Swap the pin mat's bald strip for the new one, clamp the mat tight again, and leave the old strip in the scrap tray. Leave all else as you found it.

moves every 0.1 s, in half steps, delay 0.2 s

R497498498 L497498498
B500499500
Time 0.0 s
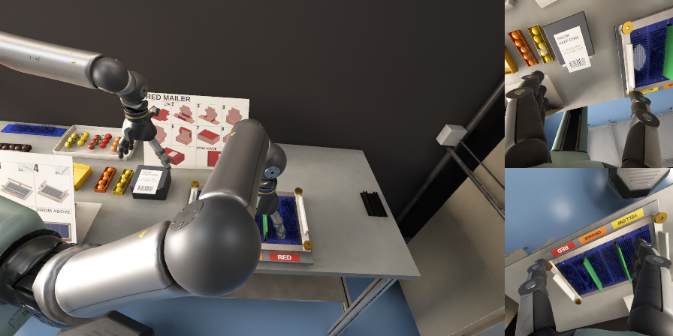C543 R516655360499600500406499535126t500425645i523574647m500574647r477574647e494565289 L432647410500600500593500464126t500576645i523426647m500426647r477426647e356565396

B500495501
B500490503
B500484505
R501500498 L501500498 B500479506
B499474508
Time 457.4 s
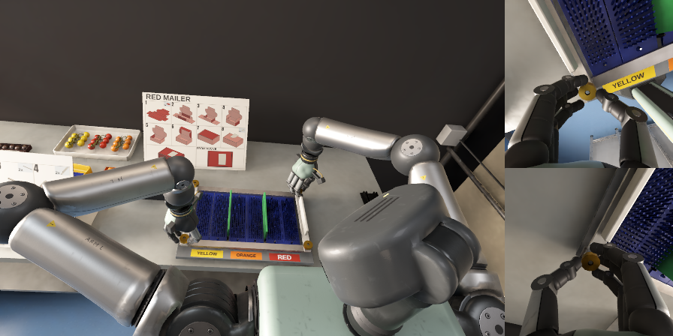C543 R562692429500600493415496447023t500481645i523511645m500522648r477511645e604595373 L466687370500600508587504451027t500520644i523489644m500476648r477486645e414598318

L502466524497426500500i500488501m500498499r500491501e522464524
L503484530497410500500t500505500i500491501m500501499
L503494532500402500500i500495501r500496500
L501498531500402500500m500502500
Ri500499500m500488496 L501498531498402499500e526488538
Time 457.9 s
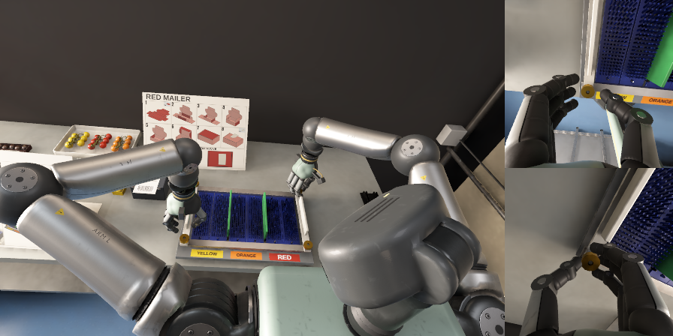C543 R562692429500600493415496447023t500481645i523511645m500522648r477511645e604595373 L466678376496600506599504511037t500527644i523476646m500472647r477476646e418591322

L501498531500402500500r500500501e524488534
Rt500508498 L501498531500400500500e520496533
L501498531501400498500e519502532
L501500531503402500500e517504528
Rt500507498m500489497 L501500531503402500500e515506527
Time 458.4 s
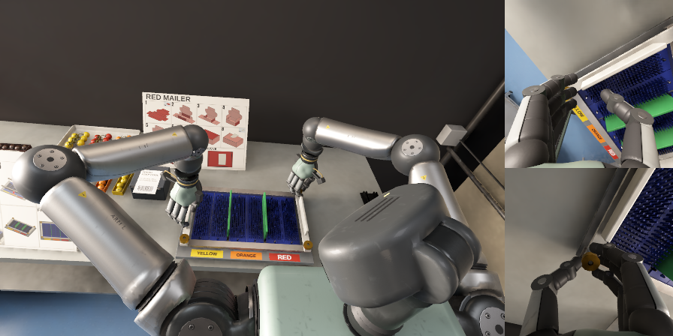C543 R562692429500600493415496447023t500481645i523510645m500522648r477511645e604594373 L466678386495600500549503587037t500528644i523475646m500474647r477474647e424589331

Rt500506498i500501500m500490497 L501498531503400500500e519496525
Rt500505498r500501500 L500498533503400500500e521490521
Rt500504499i500502501m500491498 L500498533503400500500e519498522
L500498530503402500500e513510523
Rm500491497 L500498530503402500500e511512521
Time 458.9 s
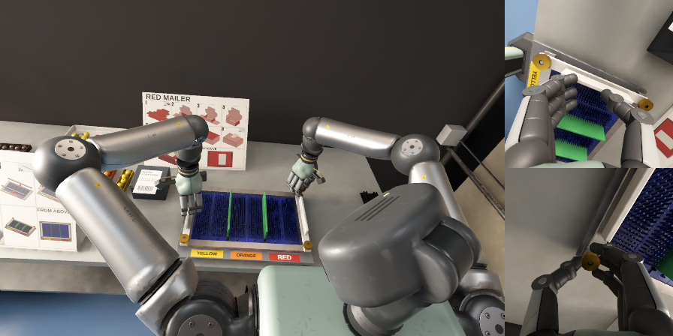C543 R562692429500600493415496447023t500481645i523510645m500522648r477511645e604594373 L466679395498600498457501590037t500528644i523475646m500474647r477474647e428588337

L501498531503400502500
L503498530503400502500e517504523
Rr500501501 L501500531503400502500e521496521
L501498531503402502500e520500523
L501498531503400502500e519508525
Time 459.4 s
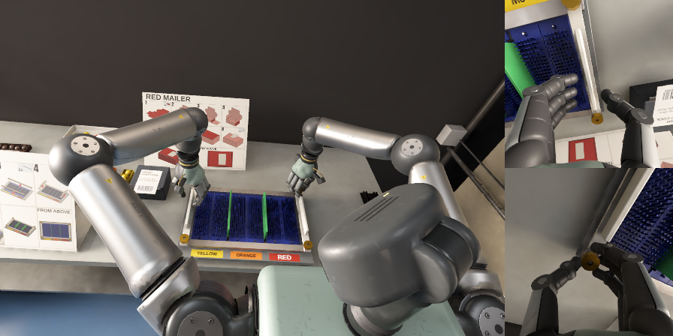C543 R562692429500600493415496447024t500481645i523512646m500522648r477511645e604594373 L466679403500600498404500527037t500528644i523475646m500474647r477474647e431590342

Rt500504499 L501498531503402502500e523504525
Rm500492498 L500498530500402503500e528500526
Rt500503499 L501498531500400503500e527506528
L501500531502400504500e527510528
Ri500501500 L501500531502402504500e534502528
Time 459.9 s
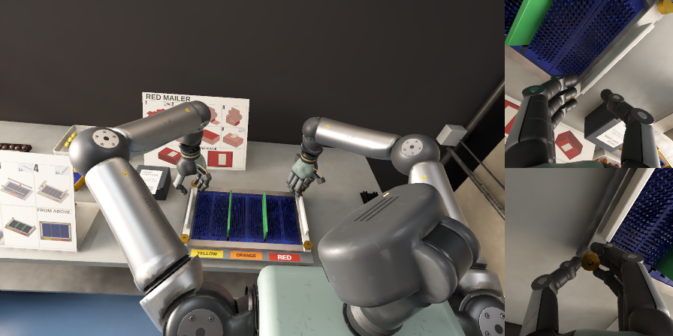C543 R562692429500600493415496447024t500481645i523512646m500522648r477513646e604594373 L465679414499600499429499430037t500528644i523475646m500474647r477474647e437590347

L503496530500402503500e535504530
L503496530500400503500e537504531
L501500531500400503500e539508532
Rt500504499 L501498531500406503500
Ri500499500 L501498526499414502500
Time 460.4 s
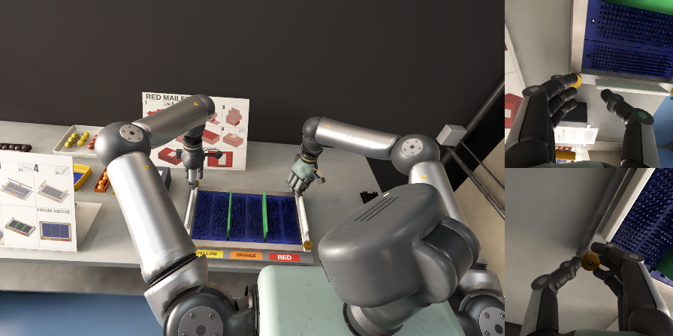C543 R562692429500600493415496447024t500481645i523512646m500522648r477513646e604594373 L465679423499600497516497401037t500528644i523475646m500474647r477474647e445591354

L501498518499436502500
L501498511499456502500
L502498504502478501500
L503498500502494501500
Ri500501500
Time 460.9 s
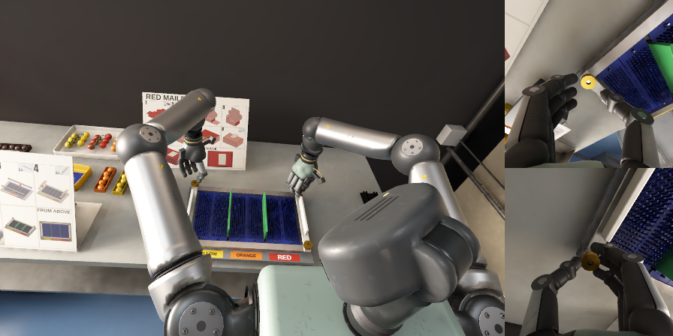C543 R562692429500600493415496447024t500481645i523512646m500522648r477513646e604594373 L465679429500600495571497429037t500528644i523475646m500474647r477474647e451595360

Rt500503499
L502500497t500499501i500501501m500502500r500501500
L502510497t500498500i500501500r500502499
L502522497t500491498i500505499m500505499r500506499
Rt500504499 L501532496t500499500i500501500m500501500r500501500
Ri500499500 L501536496
